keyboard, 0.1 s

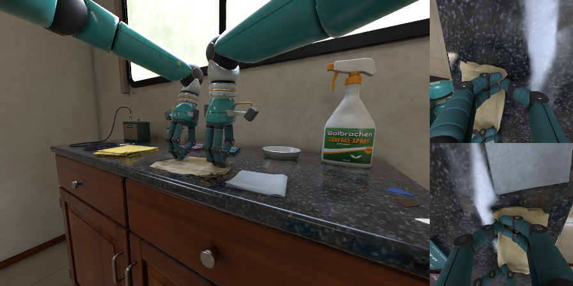R 14 98 397, -2 99 12, -54 9 -83, 0, tips 0 -6 143, 12 7 145, -12 7 145. L -99 101 480, -12 98 -18, 52 22 82, 0, tips 0 6 143, 12 -7 145, -12 -7 146. Head 33 8. Camera 940, 0 14 99, 100 0 0

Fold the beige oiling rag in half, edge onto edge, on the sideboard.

R> d1 w2 z19 thumb 0 -2 1 index 0 2 0 middle 0 2 0 L> d1 w2 i2 l1 z19 thumb 0 2 0 index 0 -2 0 middle 0 -2 0
